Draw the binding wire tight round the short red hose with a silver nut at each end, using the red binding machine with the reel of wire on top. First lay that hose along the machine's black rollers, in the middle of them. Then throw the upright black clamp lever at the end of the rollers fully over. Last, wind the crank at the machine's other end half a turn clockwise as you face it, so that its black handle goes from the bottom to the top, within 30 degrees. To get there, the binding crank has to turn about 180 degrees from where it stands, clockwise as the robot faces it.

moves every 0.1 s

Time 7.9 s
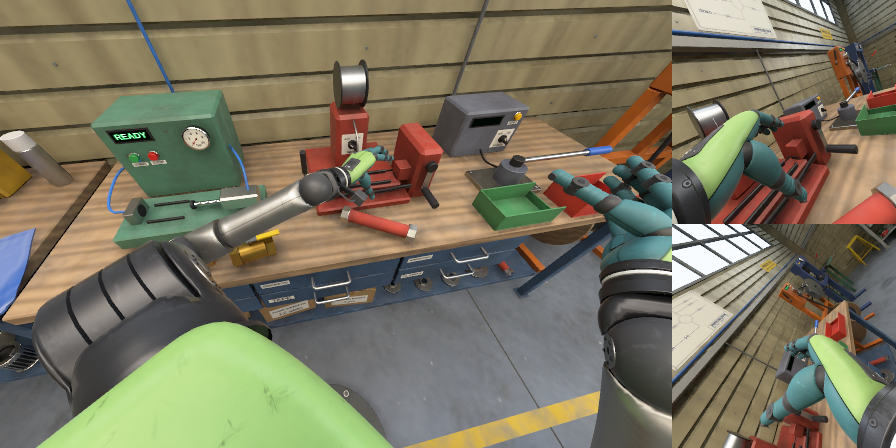C548 R584546314478486597597502522096t515488623i521606624m504606625r487607622l472604602e587623217 L530602382560573534462563432096t515512623i521394624m504394625r487393622l472396602e416609321

L502545482473497501500
L501534484480497501500
L501525486485498501500
L500515491490499501500
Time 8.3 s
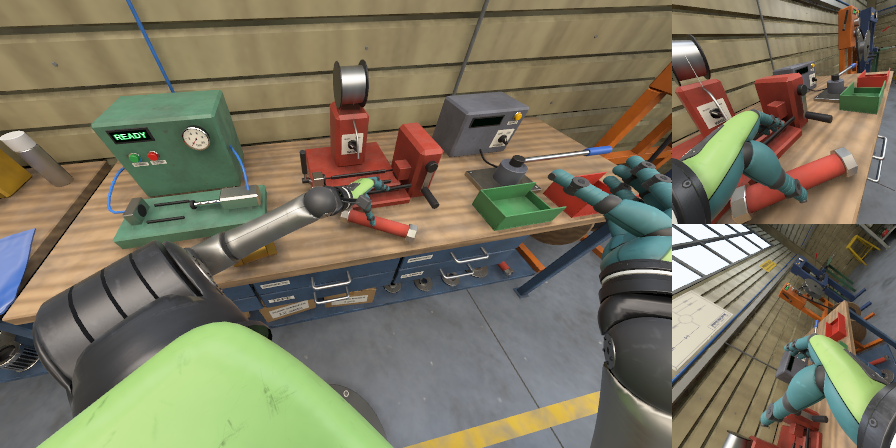C548 R584546314478486597597502522096t515488623i521606624m504606625r487607622l472604602e587623217 L531619374559580510465536414096t515512623i521394624m504394625r487393622l472396602e417613317

L500507496
L500502499
hold
hold
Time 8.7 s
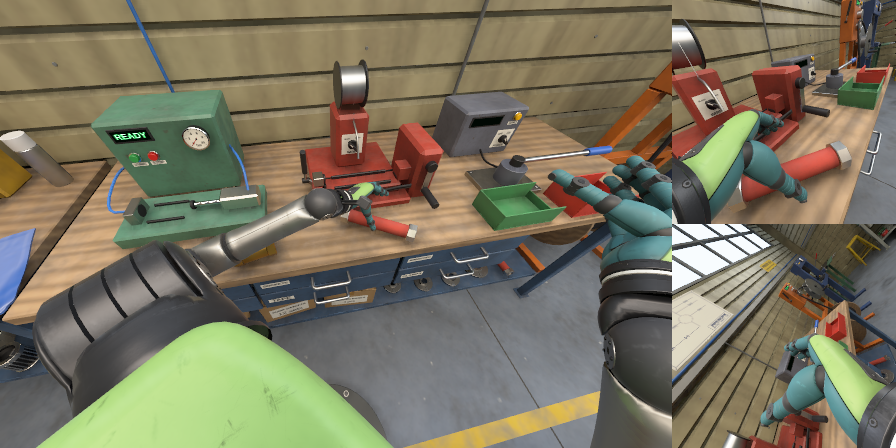C548 R584546314478486597597502522096t515488623i521606624m504606625r487607622l472604602e587623217 L531621373558581507465533412096t515512623i521394624m504394625r487393622l472396602e417614317

L501508501t500495501i500505501m500506500r500506500l500504502
L502517503t500489501i500511501m500511500r500511500l500508504
L504525504t500489501i500512501m500512500r500512500l500508504
L505527504t500487500i500512500m500512500r500512500
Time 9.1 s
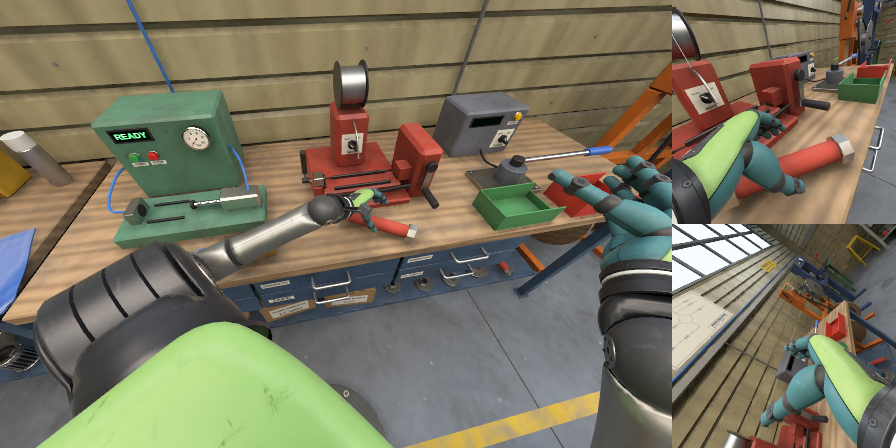C548 R584546314478486597597502522096t515488623i521606624m504606625r487607622l472604602e587623217 L532629374558581507465533412081t515501624i521406626m504405625r488405622l472403606e419616315

L505525503t500496500i500501500m500501500r500506500l501505502
L505521502t500483500i500508500m500505500r500506500l501507503
L505518501t500497500i500503500m500504500
L505513501t500497500m500505500r500503500
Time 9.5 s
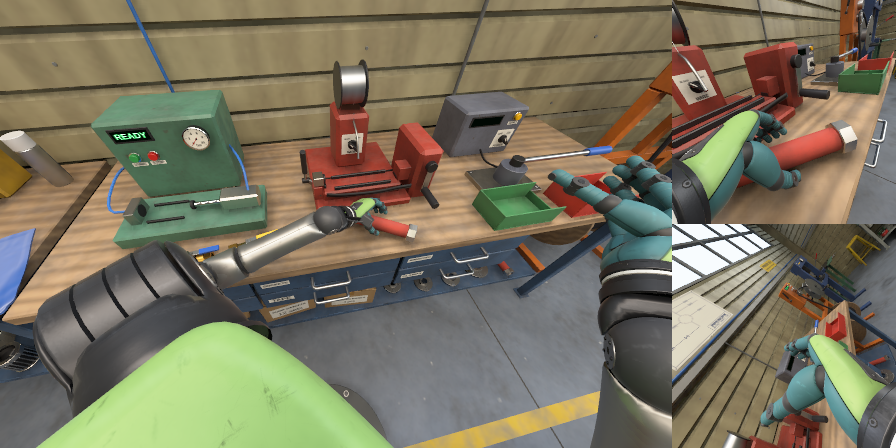C548 R584546314478486597597502522096t515488623i521606624m504606625r487607622l472604602e587623217 L534638375558581507465533412063t515490625i521413626m504411625r488412622l473410609e422620312

L503507500t500498500i500502500m500502500r500502500
Lt500502500i500501500m500502500
hold
Lt500503500
Lt500498500i500502500m500503500r500503500l500501500
Lt500496500i500504500m500505500r500505500l500503500
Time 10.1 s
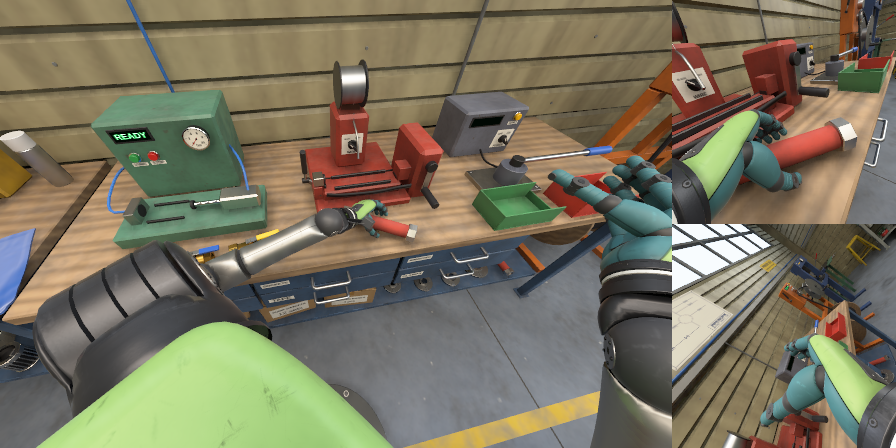C548 R584546314478486597597502522096t515488623i521606624m504606625r487607622l472604602e587623217 L535639375558581507466533412063t515492625i521414626m504414625r488414622l473411609e423620311

Li500504500m500505500r500505500l500503500
Lt500496500i500504500m500505500r500505500l499504500
Lt500496500i500505500m500505500r500505500l499504500
Lt500496500i500505500m500505500r500505500l500504500
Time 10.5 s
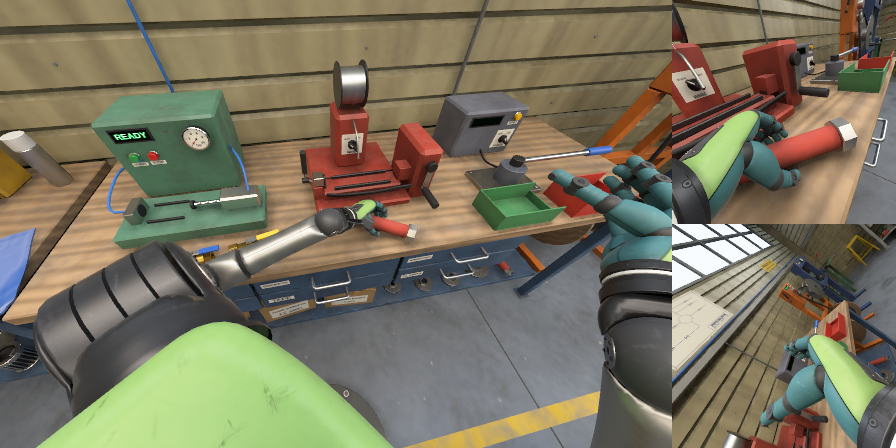C548 R584546314478486597597502522096t515488623i521606624m504606625r487607622l472604602e587623217 L535639375558581507466533412052t515487625i521419626m504420625r488420622l472416609e423620311

Lt500496500i500505500m500505500r500505500l500504500
Lt500496500i500505500m500505500r500505500l500504500
Lt500496500i500505500m500505500r500505500l500504500
Lt500496500i500506500m500505500r500505500l500504500
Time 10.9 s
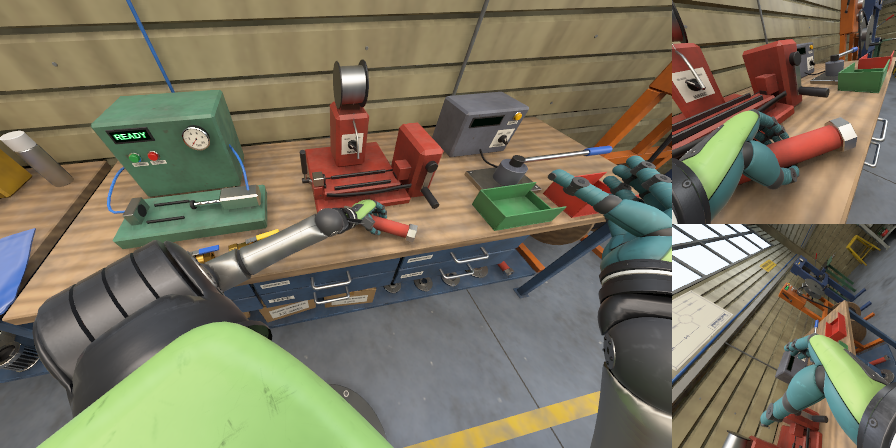C548 R584546314478486597597502522096t515488623i521606624m504606625r487607622l472604602e587623217 L535639375558581507466533412042t515483625i521425626m504426625r488426622l472421609e423620311

Lt500496500i500501500m500502500r500505500l500504500
Lt500495500m500500499r500505500l500504500
Lt500493499i500506499m500503499r500505500l500506500
Lt501478495i500515497m500508498r500503499l500507500
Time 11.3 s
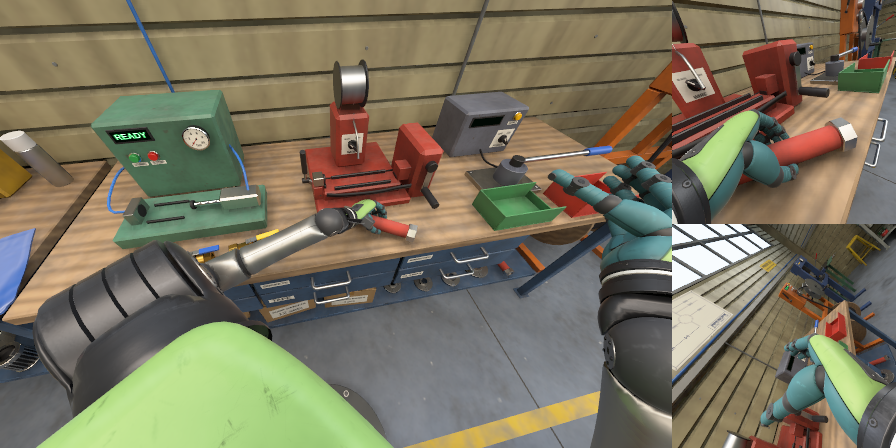C548 R584546314478486597597502522096t515488623i521606624m504606625r487607622l472604602e587623217 L535639375558581507466533412037t515480625i521427626m504427625r488430622l472428609e423620311

Lt503465488i499522494m500512497r500506498
L500500500t504461485i499523493m500512496r500507498
L500499500t504460484i499524492m500513496r500506498
L500497500l501503499
L500495500
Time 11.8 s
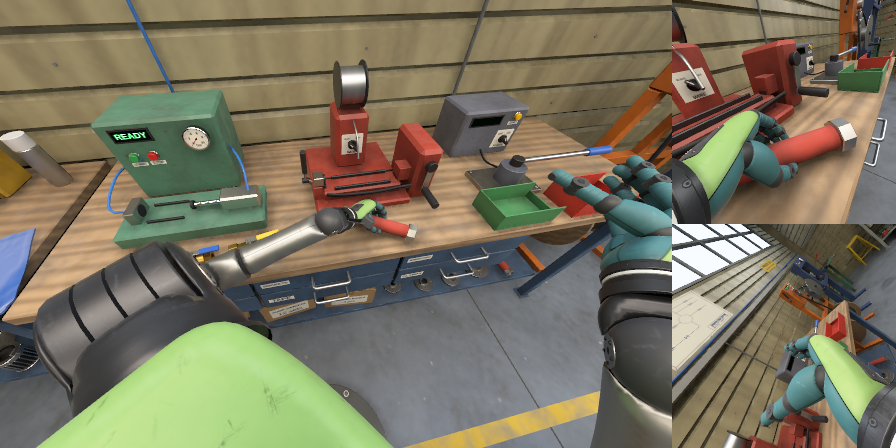C548 R584546314478486597597502522096t515488623i521606624m504606625r487607622l472604602e587623217 L535639375558581507465533412034t515478625i520428625m503429625r487431621l472431609e422620311

L500491500i500524493r501505499
L500487500
L500482501
L499477500
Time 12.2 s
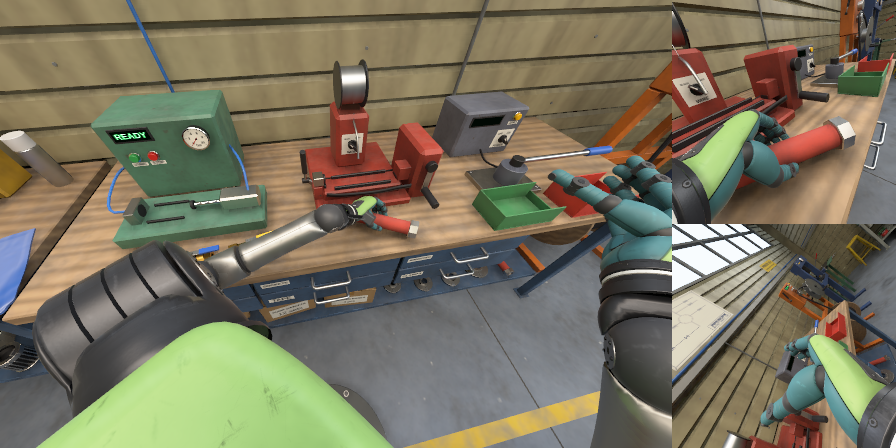C548 R584546314478486597597502522096t515488623i521606624m504606625r487607622l472604602e587623217 L535634375558581507465533412034t517479625i521428625m503430625r487432621l472432609e422619313

L499472500
L500471500t502459483
L500473501
L500478500
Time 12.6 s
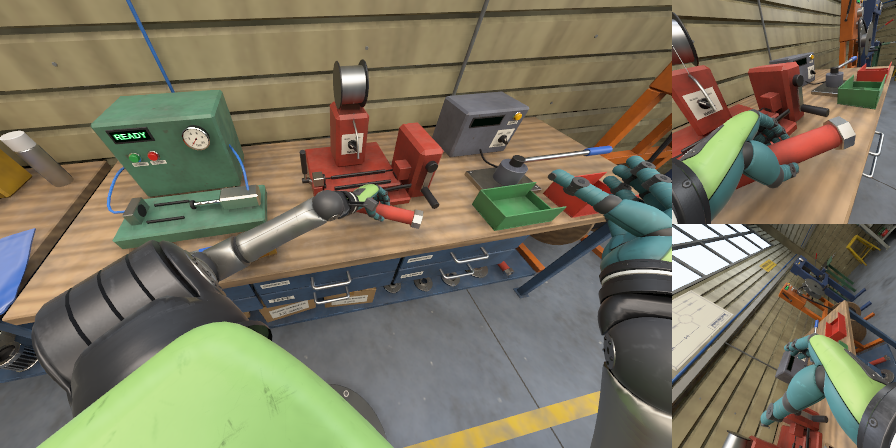C548 R584546314478486597597502522096t515488623i521606624m504606625r487607622l472604602e587623217 L535623375558581507466533412034t516479625i521428626m503430625r487432621l472432609e422616317

L500486500
hold
Lt501460483m501512496l500501500
hold
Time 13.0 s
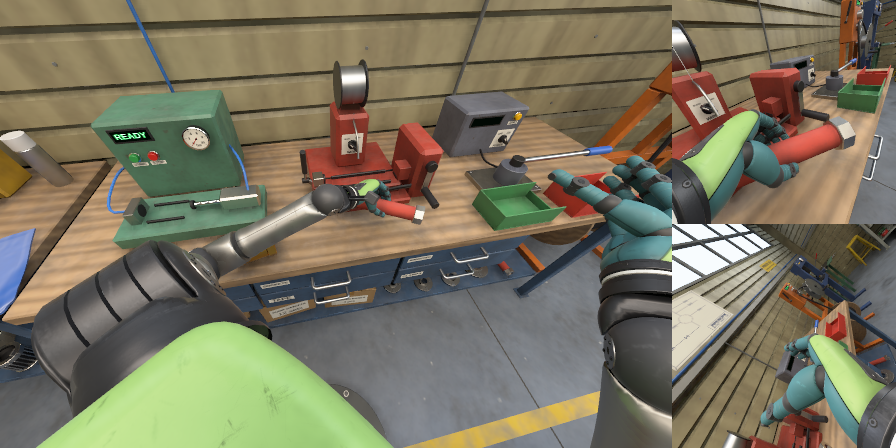C548 R584546314478486597597502522096t515488623i521606624m504606625r487607622l472604602e587623217 L535620375558581507465533412034t516479625i521428626m503430625r487432621l472432609e423615318

L499498501
L497494506499497500500
L495489514498493500500
L493484523498489501500e510498509
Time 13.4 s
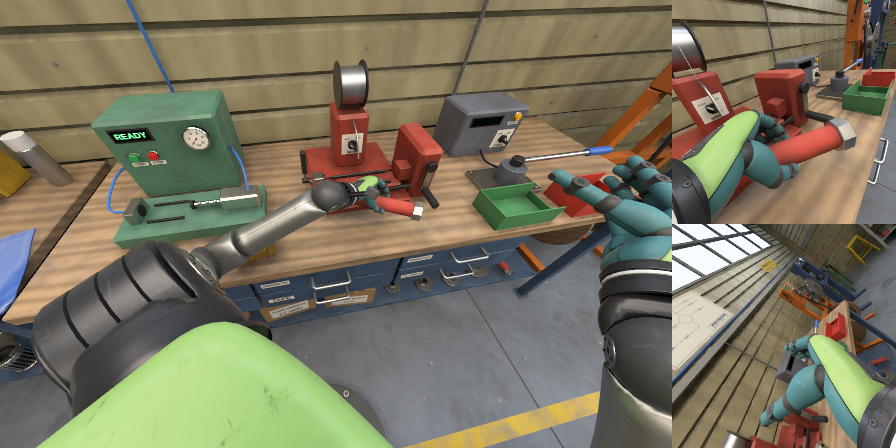C548 R584546314478486597597502522096t515488623i521606624m504606625r487607622l472604602e587623217 L534617378558581509470531410034t516479624i521429626m504430625r487432621l472432609e424616319

L491482529498486501500e513497512
L489482534498485501500
L489484537497485501500
L488487541497484501500
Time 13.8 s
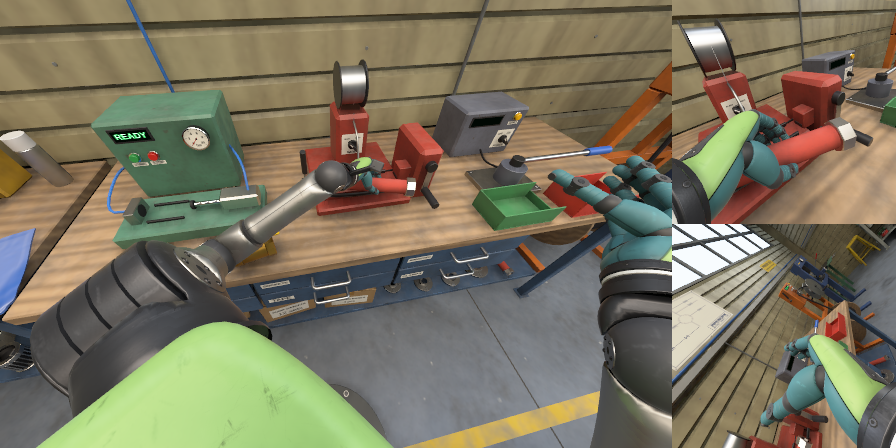C548 R584546314478486597597502522096t515488623i521606624m504606625r487607622l472604602e587623217 L529611393554582518490527404034t516479624i521429626m504430625r487432621l472432609e431614325

L488491543498485501500
L489495541498487501500
L491497537498488501500
L493500529499491501500
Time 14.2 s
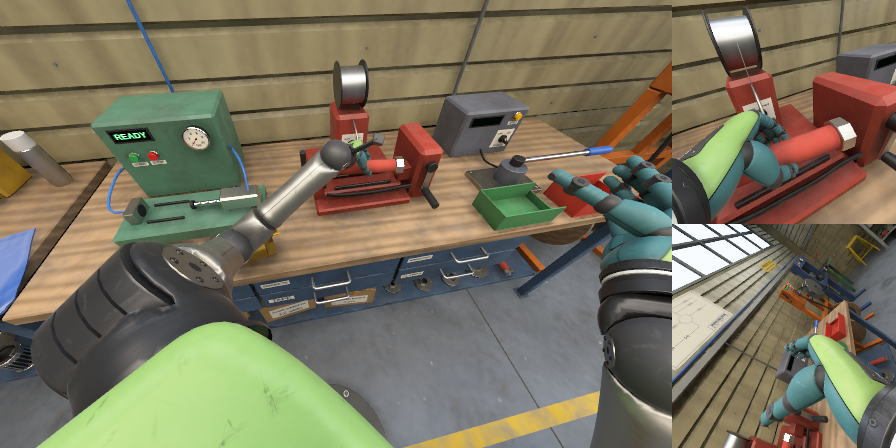C548 R584546314478486597597502522096t515488623i521606624m504606625r487607622l472604602e587623217 L524608411549584525510523403034t516479624i521429626m504430625r487432621l472432609e440613330

L495501520499494500500
L497500510500497500500
hold
hold
